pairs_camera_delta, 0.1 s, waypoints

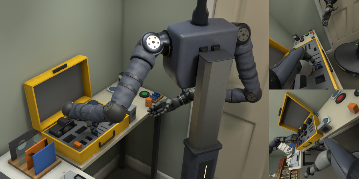R 120 114 1959, -62 48 -63, -69 7 72, 96, tips 15 -12 123, 21 106 124, 4 106 125, -13 107 122, -28 104 102. L -206 202 1888, 17 83 53, -50 53 -68, 0, tips 15 -41 124, 16 -54 126, 6 -45 63, -10 -43 56, -22 -42 51. Base. Camera 1290, 3 -85 -53

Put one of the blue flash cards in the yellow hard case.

R: position x=+0 y=+0 z=+1 rotation rx=-0.1 ry=-0.2 rz=-0.7 thumb thumb_x=+0 thumb_y=+0 thumb_z=+0 index index_x=+0 index_y=+0 index_z=+0 middle middle_x=+0 middle_y=+0 middle_z=+0 ring ring_x=+0 ring_y=+0 ring_z=+0 | L: position x=+0 y=+4 z=+2 rotation rx=-0.2 ry=+0.1 rz=+0.0 grip=+1 thumb thumb_x=+3 thumb_y=-13 thumb_z=-5 index index_x=+2 index_y=+13 index_z=-5 middle middle_x=+0 middle_y=+1 middle_z=+0 ring ring_x=+0 ring_y=+1 ring_z=+0 little little_x=+1 little_y=+1 little_z=+0 | base forward=+0 left=+0 turn_left=+0.0
